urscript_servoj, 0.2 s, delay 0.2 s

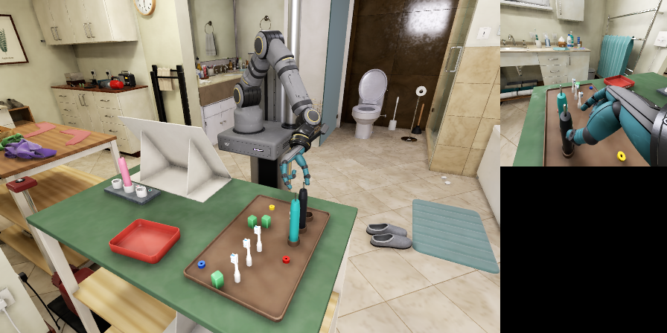R joints -59 36 0 105 94 -42 3, 434 384 147, 42 51 -75, 78 -63 0, 27, tips 13 12 104, 13 66 105, 5 36 63. Torso joints 583. Base. Camera 1039 601 507, -77 -47 -43, -51 86 -4
servoj([-1.0264, 0.6204, 0.0025, 1.8287, 1.6392, -0.7371, 0.0456])
rq_move(170)
set_thumb([0.013, 0.012, 0.104])
set_index([0.013, 0.066, 0.105])
set_middle([0.005, 0.036, 0.063])
set_torso([0.583])
set_base([0.000, 0.000, 0.0000])

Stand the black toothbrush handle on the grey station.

servoj([-1.0181, 0.7574, 0.0016, 1.6944, 1.6302, -0.7307, 0.0490])
set_thumb([0.013, 0.011, 0.105])
set_middle([0.005, 0.036, 0.062])
